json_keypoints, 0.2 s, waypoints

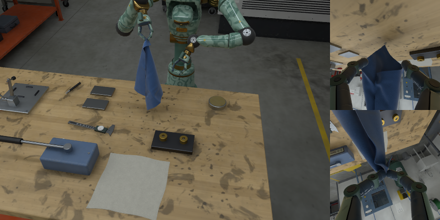R 478 -100 1273, 63 25 -74, -1 95 32, 0, tips 0 -4 95, 0 6 95. L 324 11 1022, 55 -40 -73, 59 81 0, 40, tips 0 25 97, 0 -25 97. Camera 1512 157 1829, -73 -13 -67, -17 99 0
{"right": {"points": [403.2, -130.8, 1361.2, 478.5, -109.8, 1269.6, 478.4, -90.8, 1276.1], "thumb": [0.0, -4.1, 94.9], "index": [0.0, 6.4, 95.2]}, "left": {"points": [258.2, 59.3, 1109.9, 342.0, 35.7, 1022.0, 306.8, -13.0, 1022.0], "thumb": [0.0, 25.5, 96.6], "index": [0.0, -25.5, 97.2]}}

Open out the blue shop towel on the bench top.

{"right": {"points": [403.1, -138.0, 1360.0, 478.3, -110.9, 1270.0, 476.4, -92.0, 1276.3], "thumb": [0.0, 6.8, 88.8], "index": [0.0, -10.3, 85.7]}, "left": {"points": [258.2, 59.2, 1109.9, 342.1, 35.9, 1022.0, 306.6, -13.2, 1022.0], "thumb": [0.0, 25.3, 96.7], "index": [0.0, -25.7, 97.2]}}
